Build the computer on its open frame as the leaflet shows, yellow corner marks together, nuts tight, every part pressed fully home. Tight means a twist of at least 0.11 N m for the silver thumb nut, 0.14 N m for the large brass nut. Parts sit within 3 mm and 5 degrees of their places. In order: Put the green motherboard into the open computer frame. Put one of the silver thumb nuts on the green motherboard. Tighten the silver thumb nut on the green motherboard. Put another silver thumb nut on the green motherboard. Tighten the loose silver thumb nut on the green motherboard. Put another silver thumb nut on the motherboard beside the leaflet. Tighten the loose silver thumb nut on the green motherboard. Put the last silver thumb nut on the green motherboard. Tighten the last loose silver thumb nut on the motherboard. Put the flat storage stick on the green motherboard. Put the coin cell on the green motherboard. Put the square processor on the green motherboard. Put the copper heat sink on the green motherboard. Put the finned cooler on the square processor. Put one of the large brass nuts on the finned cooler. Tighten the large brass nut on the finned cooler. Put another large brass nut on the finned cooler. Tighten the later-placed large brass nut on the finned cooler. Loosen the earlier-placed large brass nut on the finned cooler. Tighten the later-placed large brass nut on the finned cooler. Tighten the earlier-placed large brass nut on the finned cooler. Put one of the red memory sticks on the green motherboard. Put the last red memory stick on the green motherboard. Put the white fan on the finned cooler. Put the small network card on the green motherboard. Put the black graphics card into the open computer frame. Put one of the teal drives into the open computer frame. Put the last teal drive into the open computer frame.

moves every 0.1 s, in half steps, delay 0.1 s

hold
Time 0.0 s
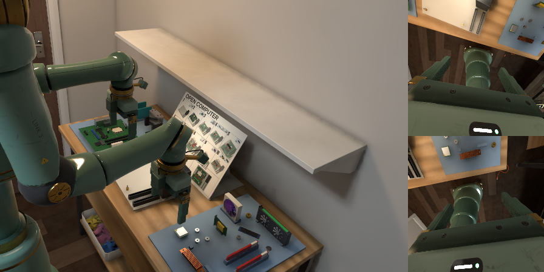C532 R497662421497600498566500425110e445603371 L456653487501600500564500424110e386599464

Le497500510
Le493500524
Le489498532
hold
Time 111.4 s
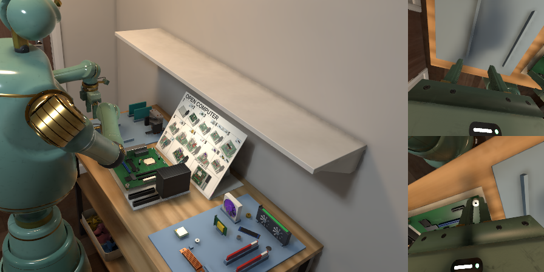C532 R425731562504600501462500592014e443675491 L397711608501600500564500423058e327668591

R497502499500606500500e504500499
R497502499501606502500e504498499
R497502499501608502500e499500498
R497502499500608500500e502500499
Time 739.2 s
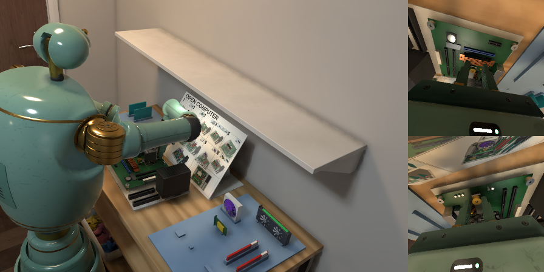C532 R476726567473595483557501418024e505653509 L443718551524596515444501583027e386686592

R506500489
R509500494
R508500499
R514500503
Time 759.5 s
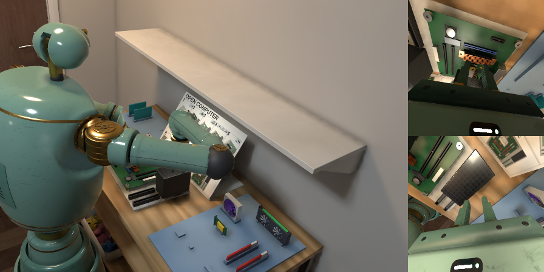C532 R501705513501600499599500511027e526640447 L446720553523596516441500581027e387687591

R523498454498464501500 L520508512500494500500
R523496454498466501500 L519506510502494499500
R525500460497466497500 L520506512502492499500e506508489
R529504465496464495503 L518506512500494500500
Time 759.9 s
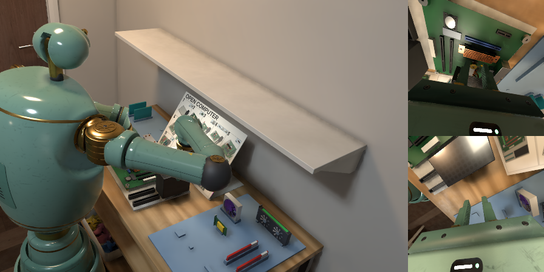C532 R507704504501600497593500537027e524641435 L451721556522596518437500578027e388688589

R532506466497464497500 L517508510500494500500
R530504467497466497495 L516508509500492500500
R529504465498466494500 L511510506500490500500
R531504464498466494500 L504510505500488500500
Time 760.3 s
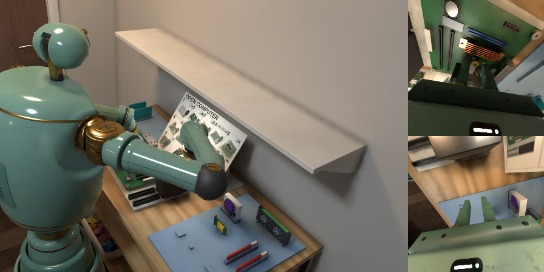C532 R513706497505600496579499561025e521642427 L454723558520596519433500574027e389689587

R532504466497466497500 L501512502502488499500
R532504468497464497500 L503512501502488499500
R532504466496464495500 L503512501500488500500
R531504464498466494500 L503512501499488498500
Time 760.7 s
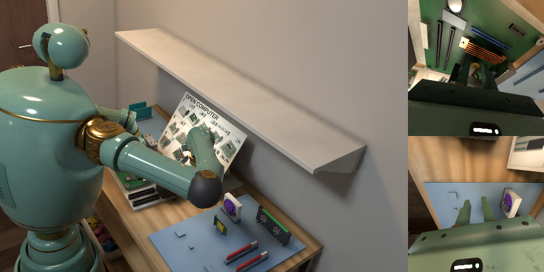C532 R520707489509600496560498580025e518642419 L455726559518596521426499568027e390690586

R531504464499466496500 L503508501499490498500
R532502466497464497500 L502504499500492500500
R530502467496464495500 L500502500
R528504467498466494500
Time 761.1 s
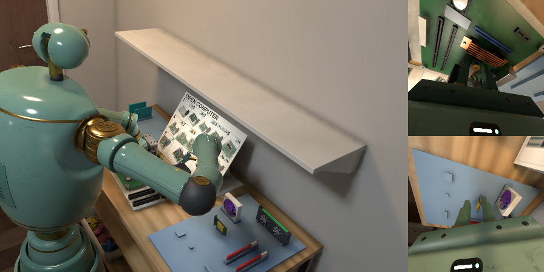C532 R527708482512599497536499593025e513641412 L455728558517596522422500562027e391690585

R528504467499466496500
R528504467499466496500
R530504467498464494500 L500500500
R532506468496464495500
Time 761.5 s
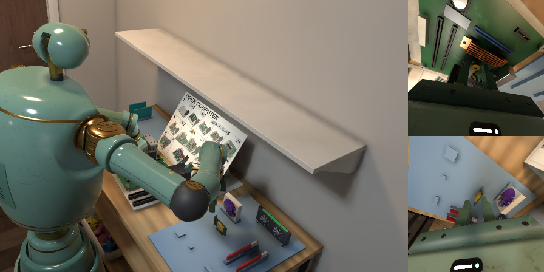C532 R534709475516599499510499599025e509640406 L455728559517596522422500562027e391691585

R534510467499468496500
R536516466502470495500
R538518466501470493500
R538518466501470493500e482506481
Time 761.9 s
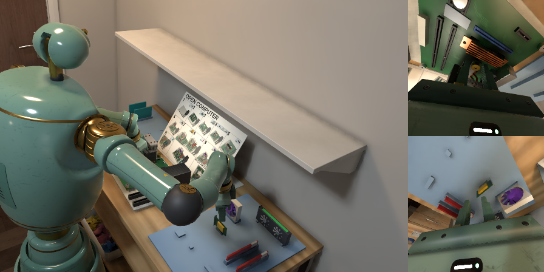C532 R541712468519598503485500599025e505640401 L455728559517596522422500562027e391691585

R537520468501468493500
R537520468501468493500
R537520468501470493500
R536520466501470493500
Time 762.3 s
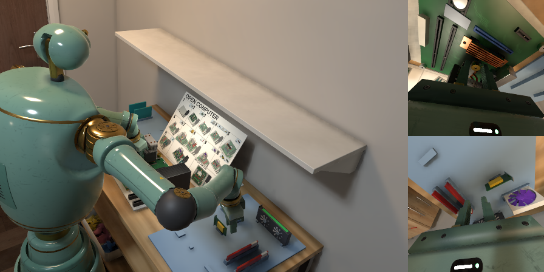C532 R550716461522597509462500593025e501640398 L455728559517596522422500562027e391691585

R536520466502470495500
R534518467502470495500
R526514474502476495500
R519508484502484495500
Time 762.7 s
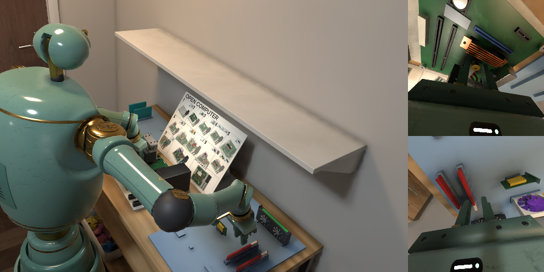C532 R557721454523596516443501582025e500640397 L455728559517596522422500562027e391691585

R510504492
hold
hold
hold
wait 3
